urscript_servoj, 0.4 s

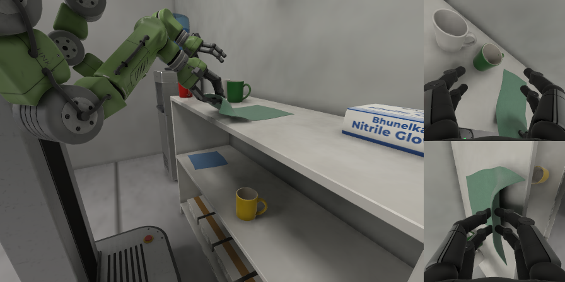R joints -43 -48 56 116 117 104 2, 418 -56 919, 74 0 -67, -67 0 -74, 1, tips 18 -9 148, 18 8 149, -18 8 149, -18 -8 149. L joints 7 -30 64 109 158 116 -96, 519 178 1013, 74 -19 -64, 26 -80 54, 104, tips 18 60 147, 18 -59 147, -18 -60 147, -18 60 147. Torso joints 632. Camera 124 -648 1018, 39 85 -36, 91 -42 -2
servoj([-0.7547, -0.8359, 0.9845, 2.0242, 2.0338, 1.8204, 0.0288]) # right
rq_move(253) # right
set_thumb([0.018, -0.009, 0.148]) # right
set_index([0.018, 0.008, 0.149]) # right
set_middle([-0.018, 0.008, 0.149]) # right
set_ring([-0.018, -0.008, 0.149]) # right
servoj([0.1154, -0.5160, 1.1118, 1.8960, 2.7493, 2.0246, -1.6810]) # left
rq_move(46) # left
set_thumb([0.018, 0.060, 0.147]) # left
set_index([0.018, -0.059, 0.147]) # left
set_middle([-0.018, -0.060, 0.147]) # left
set_ring([-0.018, 0.060, 0.147]) # left
set_torso([0.632])

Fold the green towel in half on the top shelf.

servoj([-0.5007, -0.5843, 1.4133, 1.5232, 2.0244, 2.3029, -0.4873]) # right
rq_move(255) # right
set_thumb([0.018, 0.007, 0.141]) # right
set_index([0.018, -0.015, 0.138]) # right
set_middle([-0.018, -0.014, 0.137]) # right
set_ring([-0.018, 0.015, 0.137]) # right
rq_move(44) # left
set_index([0.018, -0.060, 0.147]) # left
set_middle([-0.018, -0.060, 0.146]) # left
set_ring([-0.018, 0.060, 0.146]) # left
